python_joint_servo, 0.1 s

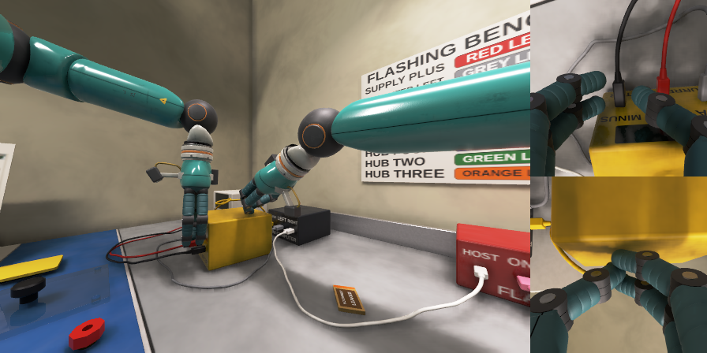R joints 108 13 -72 78 64 -38 -68, 490 324 119, 23 79 -57, -96 28 0, 0, tips 0 -3 144, 12 3 145, -12 3 146. L joints 127 107 -110 126 -79 77 101, 369 372 71, -6 0 -100, 49 87 -3, 21, tips 0 19 145, 12 -18 146, -12 -18 146. Torso joints 406. Base. Head 36 0. Camera 171 53 187, 81 59 0, 59 -81 0
right.servo_j([1.884, 0.234, -1.251, 1.366, 1.123, -0.664, -1.188])
right.gripper.move(0.000)
right.move_thumb(0.000, -0.003, 0.144)
right.move_index(0.012, 0.003, 0.145)
right.move_middle(-0.012, 0.003, 0.146)
left.servo_j([2.222, 1.870, -1.928, 2.197, -1.382, 1.349, 1.755])
left.gripper.move(0.021)
left.move_thumb(0.000, 0.019, 0.145)
left.move_index(0.012, -0.018, 0.146)
left.move_middle(-0.012, -0.018, 0.146)
torso.move(0.406)
base.move(0.000, 0.000, 0.000)
head.move(0.629, 0.000)

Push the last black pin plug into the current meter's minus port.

right.servo_j([1.881, 0.233, -1.254, 1.362, 1.124, -0.666, -1.190])
right.move_thumb(0.000, 0.006, 0.139)
right.move_index(0.012, -0.003, 0.142)
right.move_middle(-0.012, -0.006, 0.142)
left.servo_j([2.245, 1.894, -1.896, 2.203, -1.354, 1.402, 1.747])
left.move_thumb(0.000, 0.020, 0.145)
head.move(0.627, 0.000)
